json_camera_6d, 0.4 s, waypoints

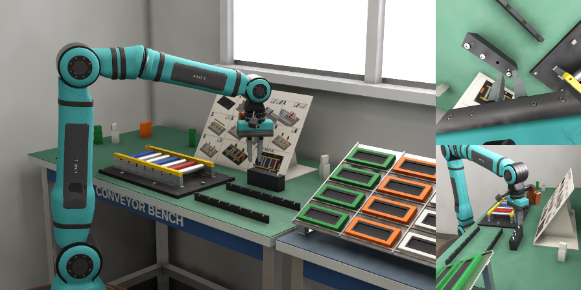R 118 40 2210, 1 97 25, -99 3 -10, 18. Base. Camera 1508, -1 -97 -25
{"arm": {"position": [0.118, 0.040, 2.210], "rotation": [0.103, 0.252, -0.962, -0.995, 0.033, -0.098], "gripper": 0.018}, "base": [0.000, 0.000, 0.000]}

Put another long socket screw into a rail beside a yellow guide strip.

{"arm": {"position": [0.118, 0.052, 2.213], "rotation": [0.103, 0.252, -0.962, -0.995, 0.033, -0.098], "gripper": 0.018}, "base": [0.000, 0.000, 0.000]}
